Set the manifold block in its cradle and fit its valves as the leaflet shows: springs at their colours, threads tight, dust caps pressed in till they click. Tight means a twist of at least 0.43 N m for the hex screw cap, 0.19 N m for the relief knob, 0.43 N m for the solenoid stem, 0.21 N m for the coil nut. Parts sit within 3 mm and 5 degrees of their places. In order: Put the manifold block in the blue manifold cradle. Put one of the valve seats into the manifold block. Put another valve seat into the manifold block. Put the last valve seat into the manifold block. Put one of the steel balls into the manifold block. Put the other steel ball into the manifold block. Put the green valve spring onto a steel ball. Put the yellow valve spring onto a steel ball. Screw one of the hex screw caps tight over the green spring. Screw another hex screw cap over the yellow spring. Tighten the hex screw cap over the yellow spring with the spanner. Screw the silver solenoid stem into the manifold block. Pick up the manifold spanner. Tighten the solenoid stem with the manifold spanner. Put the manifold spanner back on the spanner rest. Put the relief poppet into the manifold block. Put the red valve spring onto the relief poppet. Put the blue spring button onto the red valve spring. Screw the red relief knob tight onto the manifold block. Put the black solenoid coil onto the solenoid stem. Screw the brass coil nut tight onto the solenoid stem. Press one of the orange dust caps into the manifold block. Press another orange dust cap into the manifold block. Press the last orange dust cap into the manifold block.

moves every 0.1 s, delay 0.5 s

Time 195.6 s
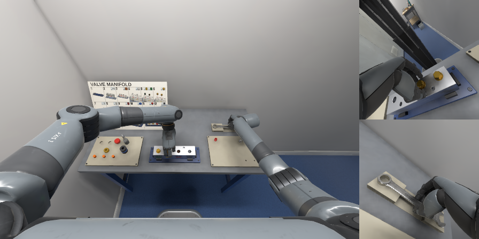C552 R587683382500600500503500600015t516531624i525563624m506563624r486543556e583609273 L484671332500600500478500598031t517478624i526430624m506429625r487460566e427576306 E500552

L501500499501462499500
L501499500501468499500
L502499498500473499500e485503486
L502499496500475499500e481528471
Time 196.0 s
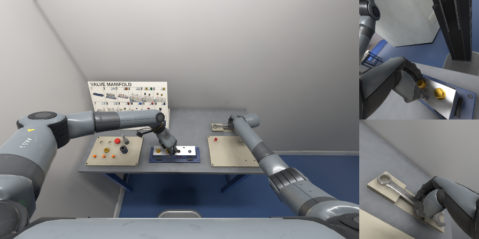C552 R588684382500600500503500600015t516531624i525563624m506563624r486543556e583609273 L484671332499600500414499551031t517478624i526430624m506429625r487460566e409574299 E500552

L502500497501474499500e481542460
L501500499501468499500
L501500499501462500500
L501500499501457500500
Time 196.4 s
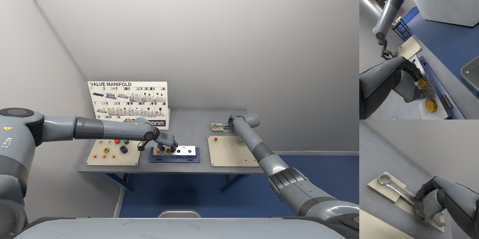C552 R587683382500600500503500600015t516531624i525563624m506563624r486543556e583609273 L483670332499600500400499496031t517478624i526430624m506429625r487460566e401567296 E500552

L501499501502451500500
L501499501502446500500
L500499500501445501500e541547465
L500500500501445501500
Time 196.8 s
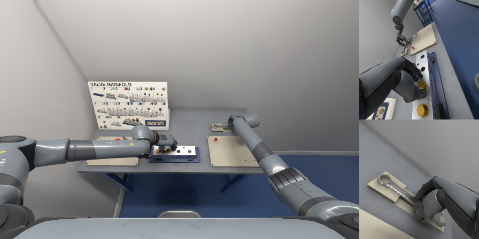C552 R588684382500600500503500600015t516531624i525563624m506563624r486543556e583609273 L484671331500600499407499463031t517478624i526430624m506429625r487460566e394582281 E500552

L501500501501445501500e555533485
L502500500501445501500
L502499500501446501500e562518499
L502499499500456501500e547509507
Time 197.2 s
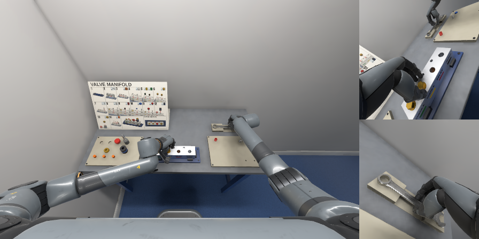C552 R587684382500600500503500600015t516531624i525563624m506563624r486543556e583609273 L485671331501600499451499413031t517478624i526430624m506429625r487460566e401606260 E500552

L501498499500477501500
L500499500
hold
hold
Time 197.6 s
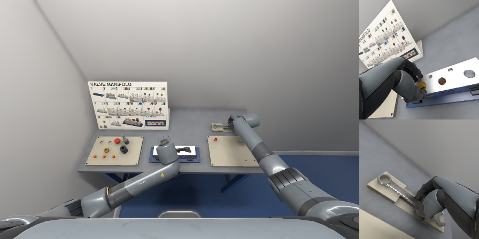C552 R587683382500600500503500600015t516531624i525563624m506563624r486543556e583609273 L485670332501600499540499408031t517478624i526430624m506429625r487460566e423620252 E500552

hold
L501501500t500497500i500501501m500503500
Rt502517495i499492498m500493498 L500503500t500492500i499506501m500509500
Lt500488500i499511500m500511500
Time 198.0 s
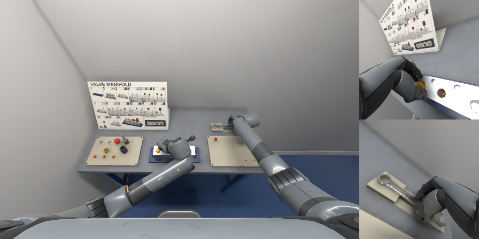C552 R587683382500600500503500600015t516531624i525563624m506563624r486543556e583609272 L485670331500600500573500431031t517478624i526430624m506429625r487460566e435622254 E500552

Lt500495499i500503499m500502499
L500500500t500501500i500503500m500502500
Lt500497499i500502500m500503499
Lt501491498i500505499m500506499r500500499
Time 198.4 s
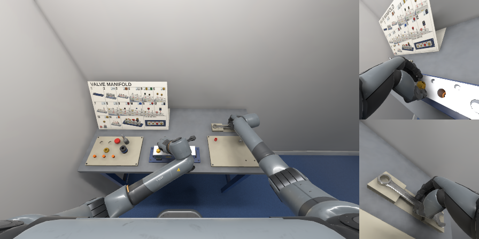C552 R587683382500600500503500600015t516531624i525563624m506563624r486543556e583609273 L485670331500600500572500431031t517477624i526430625m506430625r487460566e436622254 E500552

L500500500500503500500t501487497i499506498m500507498r500500497
L500500500500522500500t501490498i500504499m500506498
L500500500500543500500r500500497e450488500
L500500500500553500500t501490497i500504499r500500497
L499500500500554500500t501488496m500506497r500500497e441474508
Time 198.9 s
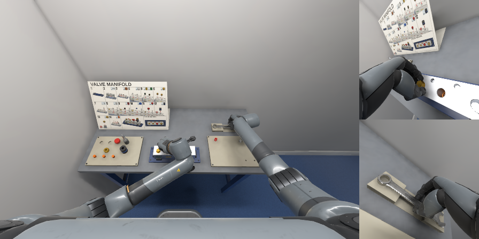C552 R587683383500600500503500600015t517532624i525563625m506563625r486543556e583609273 L485671331500600500572500431017t516471624i525437625m506437625r487460566e436622254 E500552

L499500500500555500500t501487496i500505498m500507497r500500497
L499500500500555500500r500500497e451461522
L499500500500555499500
L499500500500554499500r500499498
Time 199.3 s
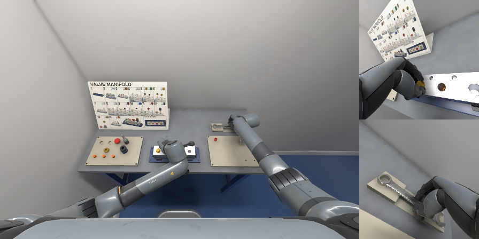C552 R587683383500600500503500600015t517532624i525563625m506563625r486543556e583609273 L485671332500600500547500412014t516469624i525440625m506439625r487459563e425620254 E500552

L499500501500548500500
L500500501500543500500e493444553
L500500501499537500500r500499499
L499500501499529500500
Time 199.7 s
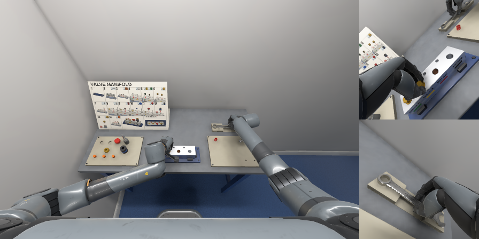C552 R587683383500600500503500600015t517532624i525563625m506563625r486543556e583609273 L485671331499600500468500405013t517469623i525440624m506439625r487459559e402607260 E500552

L500500501500522500500
L499500501500520500500e522463534
L498501502500519500500e520474525
L499501502500520501500e512497510
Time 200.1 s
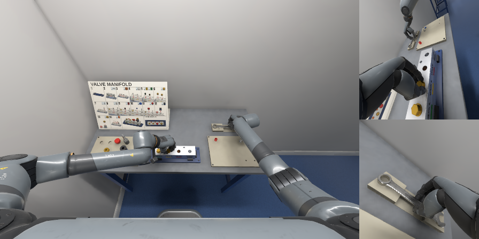C552 R588683383500600500503500600015t517532624i525563625m506563625r486543556e584609273 L485671331500600500413500451013t517469623i525440624m506439625r487458557e394585279 E500552

L499501502500527501500e506521498
L499500502500536500500e510529498
L498500502499543500500
L499501502499549500500
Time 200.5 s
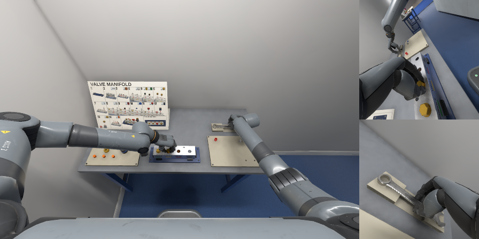C552 R587683383500600500503500600015t517532624i525563625m506563625r486543556e583609273 L484671331500600500401500486013t517469623i525439624m506439625r486458557e400566296 E500552

L499501502500553501500
L499500501500554501500t499489497i499508498e545506519
L499500501500555501500
L500500501500555501500e545500514
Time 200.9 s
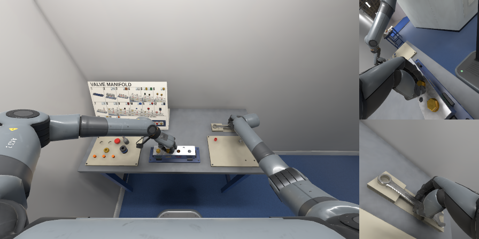C551 R587683383500600500502500600015t516532624i525563625m506563625r486543556e583609273 L484671331500600501403500526012t518468623i525438624m506439625r486458557e404571297 E500552

L500501501501554501500
L500500501501554501500e535496508
L500500501500554501500
L501500501500554501500
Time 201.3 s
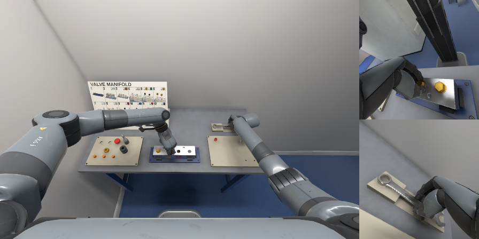C552 R587683383500600500503500600015t517532624i525563625m506563625r486543556e583609273 L484671331501600500439500579012t517468623i525438624m506439625r486458557e419576304 E500552

L501500501500548500500e515491504
L500500500500527500500
L500500501501509500500i500506498
hold
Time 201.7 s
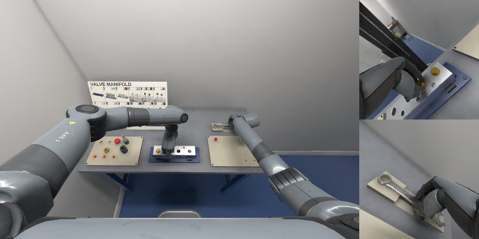C552 R587683383500600500503500600015t517532624i525563625m506563625r486543556e583609273 L484671332500600500525500597012t516468623i525439624m506439625r486458557e436576308 E500552

hold
R500495500 L499499502500499500500t500493498i500505499m500504498
R500489500 L499498502t500498500i500501500m500501500
R500481498 Lt500501500i500499500m500499500
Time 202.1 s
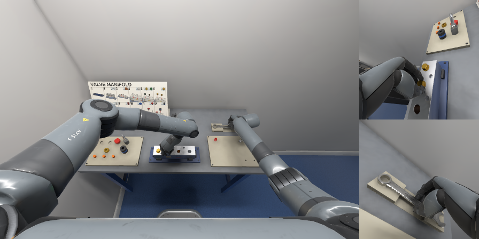C551 R587684383500600500503500600015t516532624i525563625m506563625r486543556e583609273 L484671332500600499577500563012t517468623i525438625m506440625r486458557e443573310 E500552

R499473494 Lt500502500i500499500m500498500
R498464490500499500500 Lt500502500i500499500m500498500
R497462484500496500500 L498497501t500503500i500498500m500497500
R492471473499490500500 L498491501501498501500t500507500i501494500m500490499r500501502
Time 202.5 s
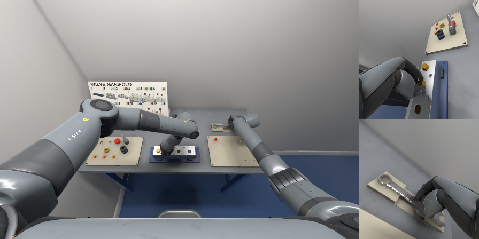C552 R587683382500600500502500600015t517532624i525563625m506563625r486543556e583609272 L484671332500600500579500561012t517468623i525437625m506440625r486458557e443573310 E500552

R486483462499484500500 L499485501500495500500i501494499m500489498r500501505
R484492456500481500500 L501488502500491500500t500505500i500496500m500493499r500502506
R484497455500481501500 L501495503500488500500i500499500m500499500r500501506
R484498456499481501500 L501498504500486500500r500501505
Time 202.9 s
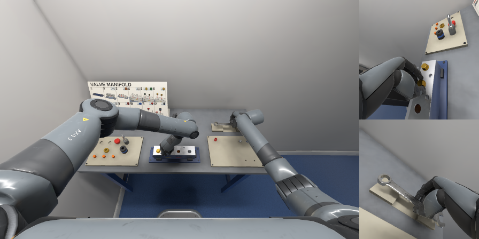C552 R587672380500600501502499600015t517532624i525563625m506563625r486543556e588610267 L484671332500600499579500561016t517470623i525435625m506439626r486458557e443573310 E500552

R483498457499480501500 L501498505500485500500
R483498457499480501500 L500498505500485500500r500500502
R483499456499481501500 L500498505500485499500
R484498456499481501500t503516494m500492496 L500498505500485499500
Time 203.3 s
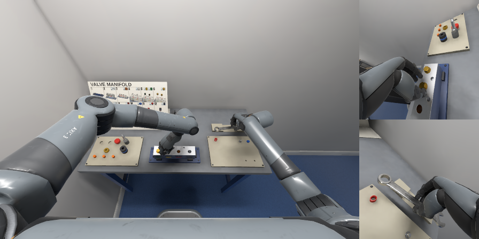C552 R583664368501600500486500599015t517532624i525563625m506563625r486543556e597610252 L484667332500600500576500565030t517476623i526429624m506428624r487459560e441571310 E500552

R484498456499480501500 L500498504500486500500
R484498458499481501500 L500498504500486500500
R485498461499483500500 L501498505500486500500e500499501
R489499469500486500500 L501498506500485500500e499498501
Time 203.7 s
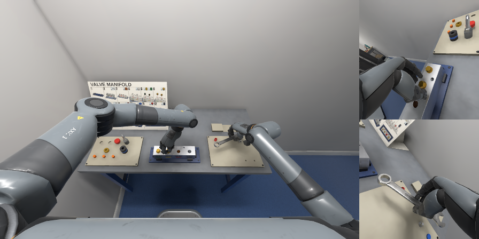C552 R576663349500600501458499591015t517532624i525563625m506563625r486543556e605605238 L484666334499600500561500579031t517477623i526429625m506429624r487460566e441572310 E500552

R492499478500490501500 L500498505500485500500e497500500
R496499489499495501500 L500498505500486500500e496501499
R498499496 L500498505500486499500e496500500
L500498505500485499500
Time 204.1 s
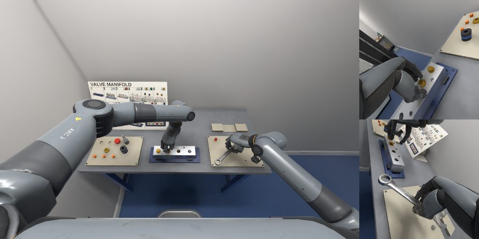C552 R570662330500600500434500575015t517532623i525563625m506563624r486543556e612597228 L485665336500600500542500591031t517477623i526429625m506429624r487460567e440573310 E500552

R500500500 L500498505500485500500
Rt501516495 L500499505500486500500
L501498504500486500500
R500499500 L500498504500486500500
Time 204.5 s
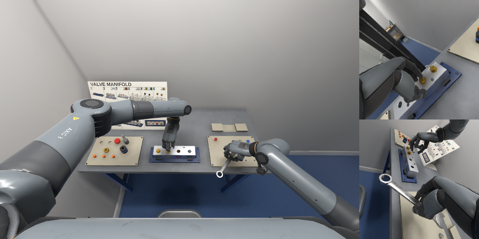C552 R565661318500600500422500562015t517532623i525563625m506563624r486543556e614593223 L485664339499600500519500598031t517477623i526429625m506429624r487460567e439573310 E500552

L500498505500485500500
L500498505500485500500
L501498505500486499500
L500498504500486499500
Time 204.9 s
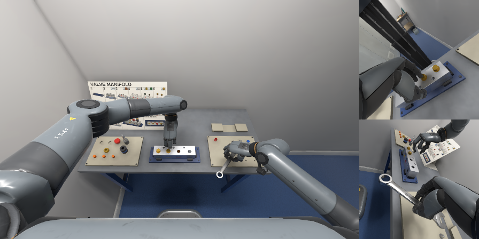C552 R565662318500600500422500562015t517532623i525563625m506563624r486543556e615593223 L485663341500600500499500600031t517477623i526429625m506429624r487460567e437573309 E500552

L500498504500486500500e492497500
L501498503500489500500
L500498503500492500500
L500500501500495500500
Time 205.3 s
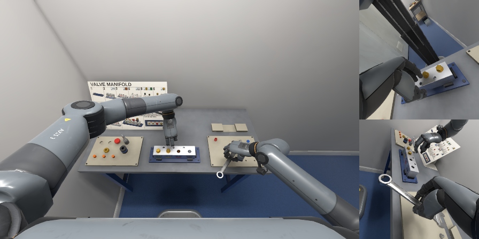C552 R565661318500600500422500562015t517532623i525563625m506563624r486543556e614593223 L485663343499600500475500597031t517477623i526429625m506429624r487460567e434573309 E500552

hold
hold
hold
hold
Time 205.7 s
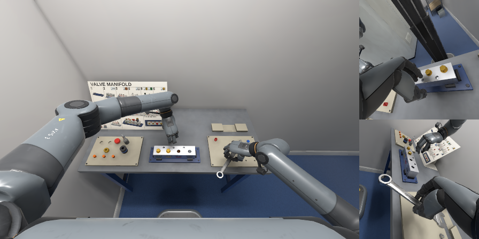C552 R565661318500600500422500562015t517532623i525563625m506563624r486543556e615593223 L486662345500600500457500590031t517477623i526429625m506429624r487460567e431573308 E500552

hold
hold
L499500499
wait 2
L499500500
hold
R499499500500499500500t501517495i499490497m500492497
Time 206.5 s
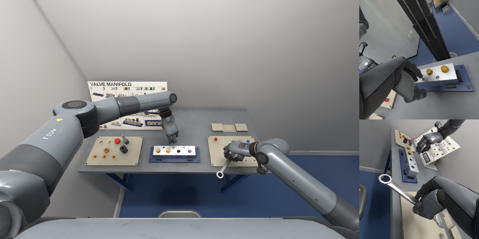C552 R565661318500600500422500562015t517532623i525563625m506563624r486543556e615593223 L486662345500600500453500588031t517477623i526429625m506429624r487460567e430573308 E500552

R495500499500496500500
R490501497500493500500t502518495
R483501495500489500500t502518494
R478501494500486500500
R475502493499484501500
R474502492499482501500
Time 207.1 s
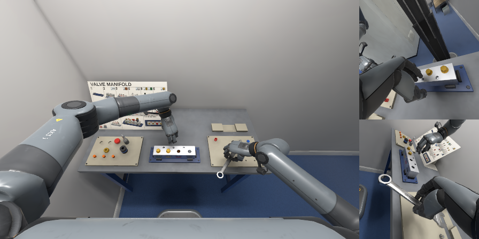C552 R565661318500600500421500561015t516532623i525563625m506563624r486543556e615593224 L485662345500600500453500588031t517477623i526429625m506429624r487460567e429573308 E500552

R473502492500482501500
R473502493500482501500
R473502493499482500500
R473502492499482500500
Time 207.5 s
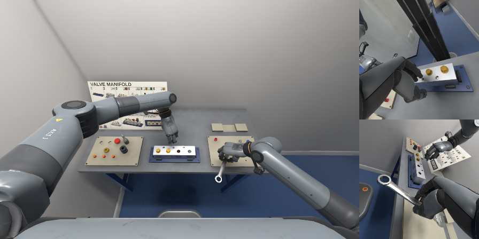C552 R557662316500600500411500546015t516532624i525563625m506563624r486543556e615593228 L485662345500600500453500588031t517477623i526429625m506429624r487460567e429573308 E500552

R473502492499482501500
R473502493499483501500
R472502493500483501500
R473502493500482500500
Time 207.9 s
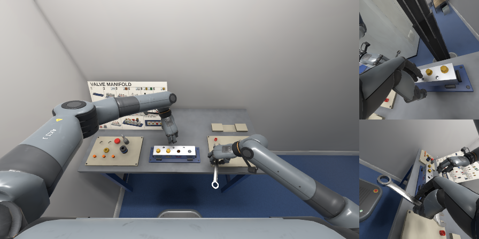C552 R547663313499600499403500524015t516532624i525563625m506563624r486543556e614595235 L485662345500600500453500588031t517477623i526429625m506429624r487460567e429573308 E500552

R473502492499482500500
R472502492499482501500
R466503493499483501500
R460504494500485501500
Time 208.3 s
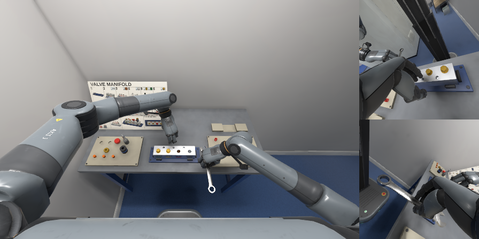C552 R534665310500600498400499494015t516532624i525563625m506563624r486543556e611599245 L485662345500600500453500588031t517477623i526429625m506429624r487460567e429573308 E500552

R459505495500491500500
R462505497500496500500
R470504498
R477503499
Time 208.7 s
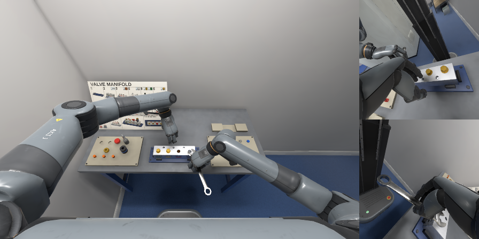C552 R523666307500600497405499470015t516532624i525563625m506563624r486543556e605603254 L485662345500600500453500588031t517477623i526429625m506429624r487460567e429573308 E500552

R488501499
hold
R500499500
hold
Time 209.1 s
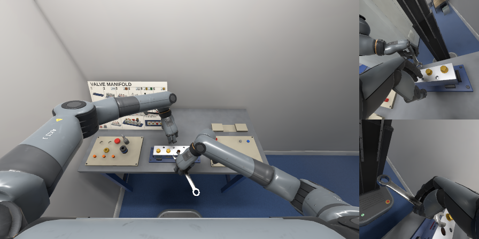C552 R505669305500600497410499456015t516532624i525563625m506563624r486543556e594608263 L485662345500600500453500588031t517477623i526429625m506429624r487460567e430573308 E500552

Rt503518495m500491497
hold
hold
R499499502500501500500
R498498505501502499500
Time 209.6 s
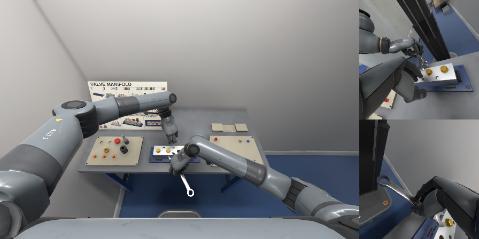C552 R500670304500600497410499456015t516532624i525563625m506563624r486543556e589610265 L485662345500600500453500588031t517477623i526429625m506429624r487460567e429573308 E500552

R497498506
R496499504
R497500503
R497500503
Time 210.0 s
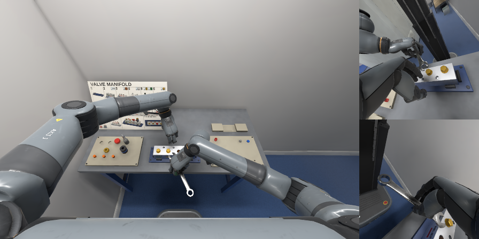C552 R500670304500600497410499456015t517532624i525563625m506563625r486543556e589610265 L485662345500600500453500588031t517477623i526429625m506429624r487460567e429573308 E500552

R497499503
R497499503
R497499503
R498499503
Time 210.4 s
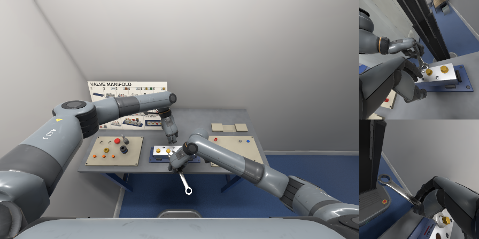C552 R499669307501600498409500458015t517532624i525563625m506563625r486543556e588610266 L485662345500600500453500588031t517477623i526429625m506429624r487460567e429573308 E500552

R499499502
hold
R500500500
hold
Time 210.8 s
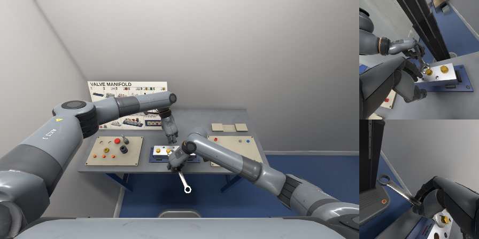C552 R498669308501600497409500458015t517532624i525563625m506563625r486543556e587610268 L485662345500600500453500588031t517477623i526429625m506429624r487460567e429573308 E500552

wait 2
R498499502
R496499505
R495499506
R495499505
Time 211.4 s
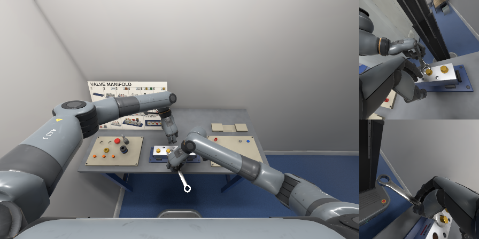C552 R497669309501600498409500458015t517532624i525563625m506563625r486543556e586610269 L485662345500600500453500588031t517477623i526429625m506429624r487460567e429573308 E500552

R497500504
R498500502500502500500
R495499499500506500500
R492499496500510500500
R490499495500512500500
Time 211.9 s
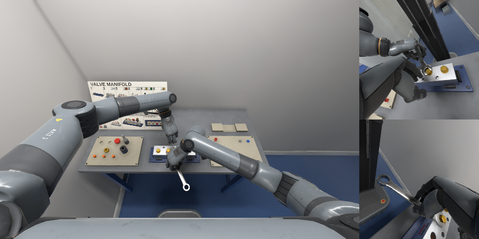C552 R496669310501600498409500457015t517532624i525563625m506563625r486543556e584610270 L485662345500600500453500588031t517477623i526429625m506429624r487460567e429573308 E500552

R490499496500513500500
R489499496501513501500
R488499496501513501500
R488499497500513500500
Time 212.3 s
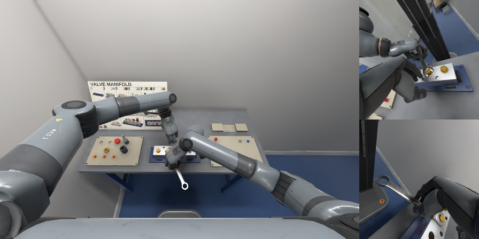C552 R494669311501600497408500461015t516532624i525563625m506563625r486543556e583611270 L485662345500600500453500588031t517477623i526429625m506429624r487460567e429573308 E500552

R488499498500512500500t504520493
R491499498500507500500
R494498499500503501500
hold
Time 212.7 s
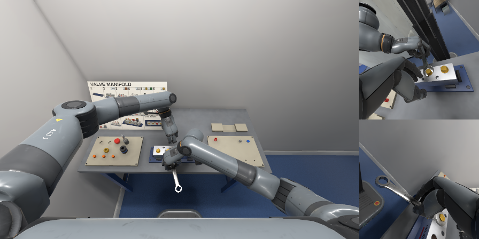C552 R490669310500600497402500479015t516531624i525562625m506563625r486543556e583613265 L485662345500600500453500588031t517477623i526429625m506429624r487460567e429573308 E500552

hold
hold
R500499500500496500500
R503499500500493500500
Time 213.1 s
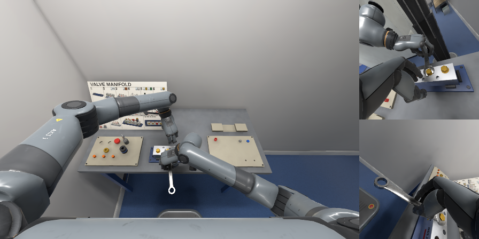C552 R487669309500600497400500494015t516530624i525561624m506562625r486543556e581616261 L485662345500600500453500588031t517477623i526429625m506429624r487460567e429573308 E500552

R504499500500493500500
R504500500500494500500
R504500497
R504499496
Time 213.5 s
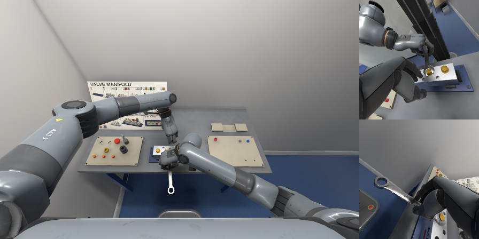C552 R486669309500600497400499495015t516530624i525561624m506562625r486543556e581616261 L485662345500600500453500588031t517477623i526429625m506429624r487460567e429573308 E500552

R502499496
hold
R500500500
hold
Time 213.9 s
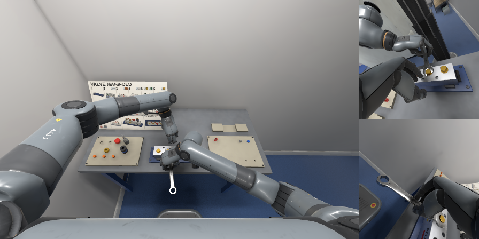C552 R488669309500600497401500485015t517531624i525562625m506562625r486543556e582614263 L485662345500600500453500588031t517477623i526429625m506429624r487460567e430573308 E500552

R501499500
R502499496
R503499492
R504500489
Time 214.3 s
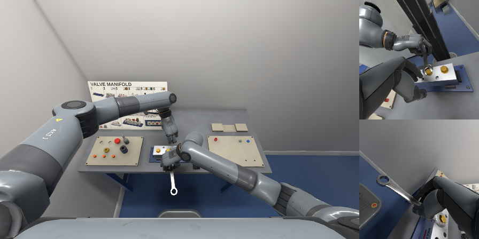C552 R489669308500600497401499485015t517531624i525562625m506562625r486543556e583614263 L485662345500600500453500588031t517477623i526429625m506429624r487460567e429573308 E500552

R505499488
R506499487
R506500487
R504499493500497500500e502500495
